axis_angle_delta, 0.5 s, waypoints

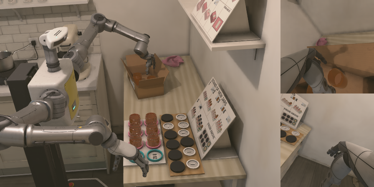R 447 -515 252, 0 0 -100, 99 -17 0, 104, tips 9 -10 133, 25 112 135, 6 113 135, -11 113 131. L 553 574 149, 0 -1 -100, -46 -89 0, 54, tips 11 -3 134, 17 -99 135, 7 -47 80, -11 -44 71. Base. Camera 539 -1391 1101, -3 86 -50, 100 1 -5

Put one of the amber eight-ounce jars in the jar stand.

right position: 0.0 0.0 0.0; thumb: 0.0 0.0 0.0; index: 0.0 0.0 0.0; middle: 0.0 0.0 0.0; ring: 0.0 0.0 0.0
left position: 0.3 1.1 -6.6; rotation: 0.15 -0.99 -0.02 0.8; gripper: 5.4; thumb: 0.0 -0.1 0.0; middle: 0.0 0.0 0.0; ring: 0.0 0.0 0.0
base: 0.0 0.0 0.0
